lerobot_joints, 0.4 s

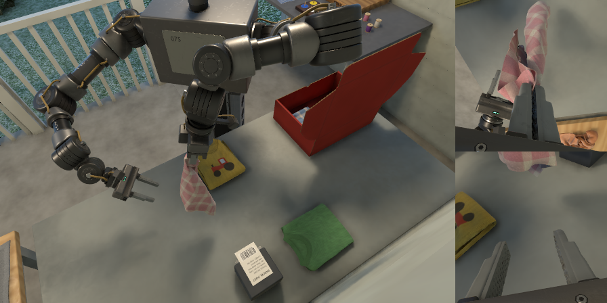R joints 67 35 -78 89 -50 22 45, 533 -73 948, -10 82 -57, 99 13 0, 50. L joints 128 24 -109 110 -60 24 109, 510 105 1182, 14 -24 -96, 94 32 5, 2. Torso joints 781. Base. Camera 866 322 1777, -55 -18 -82, -25 97 -5
{"right_j1.pos": 66.8, "right_j2.pos": 35.4, "right_j3.pos": -77.9, "right_j4.pos": 88.6, "right_j5.pos": -49.9, "right_j6.pos": 22.4, "right_j7.pos": 44.9, "right_grip.pos": 45, "left_j1.pos": 127.9, "left_j2.pos": 24.3, "left_j3.pos": -109.2, "left_j4.pos": 109.5, "left_j5.pos": -59.8, "left_j6.pos": 24.0, "left_j7.pos": 109.4, "left_grip.pos": 2, "t1.pos": 781.0, "forward.pos": 0.0, "left.pos": 0.0, "turn_left.pos": 0.0}

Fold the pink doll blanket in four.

{"right_j1.pos": 65.6, "right_j2.pos": 36.7, "right_j3.pos": -76.3, "right_j4.pos": 91.7, "right_j5.pos": -48.6, "right_j6.pos": 18.7, "right_j7.pos": 48.5, "right_grip.pos": 43, "left_j1.pos": 127.7, "left_j2.pos": 23.8, "left_j3.pos": -109.2, "left_j4.pos": 108.0, "left_j5.pos": -60.4, "left_j6.pos": 24.5, "left_j7.pos": 111.4, "left_grip.pos": 0, "t1.pos": 781.0, "forward.pos": 0.2, "left.pos": 0.0, "turn_left.pos": 0.0}
